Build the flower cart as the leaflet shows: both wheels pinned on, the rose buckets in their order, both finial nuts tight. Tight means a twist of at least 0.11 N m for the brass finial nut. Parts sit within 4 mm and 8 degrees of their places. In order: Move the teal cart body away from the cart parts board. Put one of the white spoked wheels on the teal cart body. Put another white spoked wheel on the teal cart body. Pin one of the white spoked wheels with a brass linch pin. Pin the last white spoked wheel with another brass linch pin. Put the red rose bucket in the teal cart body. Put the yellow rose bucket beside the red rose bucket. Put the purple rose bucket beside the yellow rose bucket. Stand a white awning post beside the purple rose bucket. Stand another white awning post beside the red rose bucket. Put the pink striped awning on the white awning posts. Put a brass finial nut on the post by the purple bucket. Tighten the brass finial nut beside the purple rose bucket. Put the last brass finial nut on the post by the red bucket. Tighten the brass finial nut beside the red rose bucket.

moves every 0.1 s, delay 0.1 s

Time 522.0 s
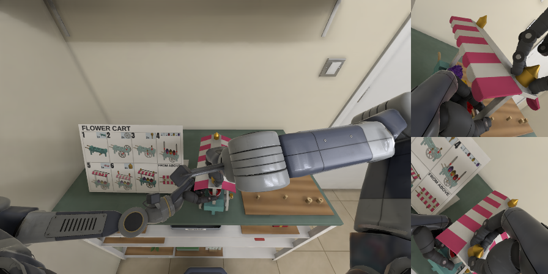C541 R506589308501600500479500598012t514532624i523559625m506559625r490543556l478542551e588539304 L506613308596526492491500400000t516465624i517445626m507455563r490457556l478458551e382580275 E500541

hold
R500501499
R500501499500500500500
Rt504510498i499494498m500497499
Rt502503500i500498500m500499500
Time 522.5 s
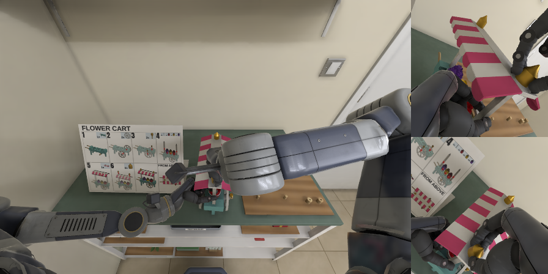C541 R506589308501600500484500599012t514532624i523559625m506559625r490543556l478542551e585538305 L506613308596526492492500400000t516465624i517445626m507455563r490457556l478458551e382580275 E500541

Rt500499500i500501500m500501500
Rt500498500i500502500m500502500
Rt501497500i500504500m500504500
Rt501496500i500505500m500505500
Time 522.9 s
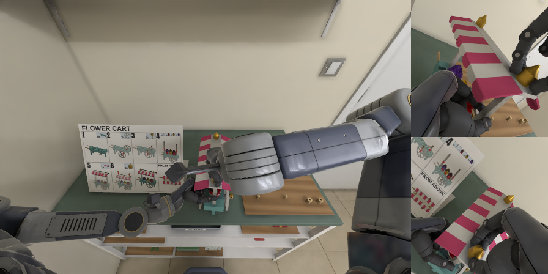C541 R506589308500600500485500599015t513530624i524561625m506560625r490543556l478542551e585538305 L506613308596526492491500400000t516465624i517445626m507455563r490457556l478458551e382580275 E500541

Rt502490500i500510500m500511500r500499502l501498502
Rt503489500r500498506l501497503
Rt503490500i500506500r500499504l500498506
Rt501499500i500505500m501503500r500499503
